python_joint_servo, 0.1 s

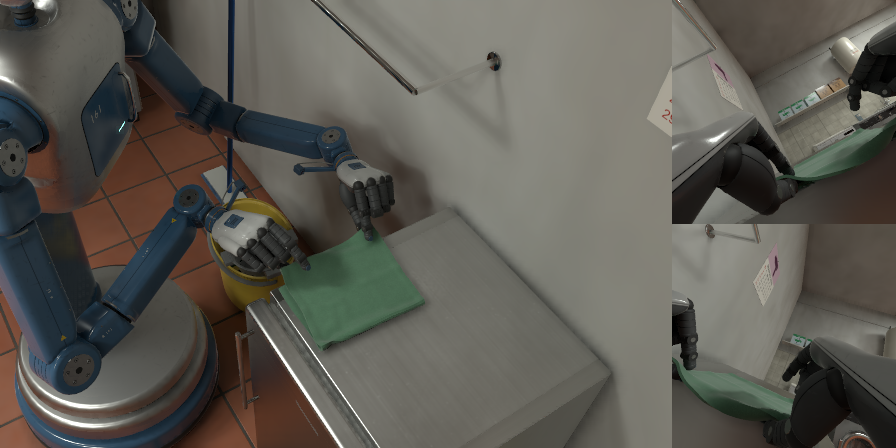R joints 12 20 -63 122 -73 -94 83, 596 -76 896, 80 -23 -56, 45 -38 81, 48, tips 21 18 177, 22 115 178, 9 61 106, -14 57 93, -30 55 84. L joints 11 23 -16 100 104 -37 -67, 739 71 883, 44 -71 -55, -38 40 -83, 0, tips 21 -45 176, 25 -65 176, 9 -64 89, -14 -61 80, -32 -59 73. Torso joints 364. Camera 846 -1044 2176, -11 65 -75, 98 22 4
right.servo_j([0.212, 0.345, -1.108, 2.131, -1.278, -1.639, 1.449])
right.gripper.move(0.048)
right.move_thumb(0.021, 0.018, 0.177)
right.move_index(0.022, 0.115, 0.178)
right.move_middle(0.009, 0.061, 0.106)
right.move_ring(-0.014, 0.057, 0.093)
right.move_little(-0.030, 0.055, 0.084)
left.servo_j([0.199, 0.409, -0.276, 1.741, 1.813, -0.639, -1.164])
left.gripper.move(0.000)
left.move_thumb(0.021, -0.045, 0.176)
left.move_index(0.025, -0.065, 0.176)
left.move_middle(0.009, -0.064, 0.089)
left.move_ring(-0.014, -0.061, 0.080)
left.move_little(-0.032, -0.059, 0.073)
torso.move(0.364)

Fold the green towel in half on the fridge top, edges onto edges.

right.gripper.move(0.049)
right.move_thumb(0.021, 0.019, 0.177)
right.move_index(0.021, 0.114, 0.178)
left.move_thumb(0.024, -0.070, 0.168)
left.move_index(0.029, -0.043, 0.165)
left.move_ring(-0.015, -0.061, 0.080)
left.move_little(-0.031, -0.059, 0.073)
